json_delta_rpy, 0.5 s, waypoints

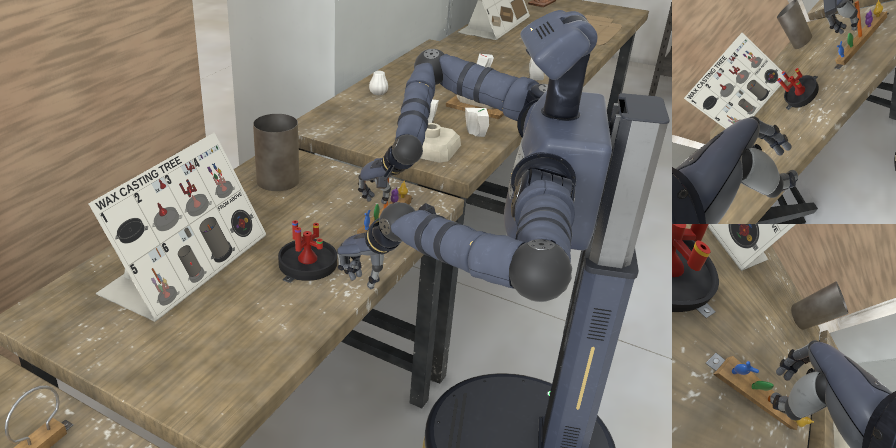R 465 -146 894, -10 -30 -95, 95 -32 0, 26, tips 15 26 124, 23 67 126, 6 67 125, -10 40 66, -22 39 59. L 405 302 963, 1 0 -100, -82 57 -1, 30, tips 15 -24 124, 24 -69 126, 6 -70 125, -10 -41 66, -21 -39 60. Base. Camera 159 1525 1887, 20 -82 -54, -97 -24 0

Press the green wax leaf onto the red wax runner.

{"right": {"position": {"x": -0.4, "y": -0.3, "z": -39.1}, "thumb": {"thumb_x": 0.0, "thumb_y": 0.1, "thumb_z": 0.0}, "index": {"index_x": 0.0, "index_y": -0.1, "index_z": 0.0}, "middle": {"middle_x": 0.0, "middle_y": -0.1, "middle_z": 0.0}, "ring": {"ring_x": 0.0, "ring_y": 0.0, "ring_z": 0.2}, "little": {"little_x": 0.1, "little_y": 0.0, "little_z": -0.1}}, "left": {"position": {"x": 0.1, "y": -0.4, "z": 0.1}, "grip": 0.32, "thumb": {"thumb_x": 0.1, "thumb_y": 0.1, "thumb_z": 0.0}, "ring": {"ring_x": 0.0, "ring_y": -0.1, "ring_z": 0.0}, "little": {"little_x": 0.2, "little_y": 0.1, "little_z": 0.0}}}
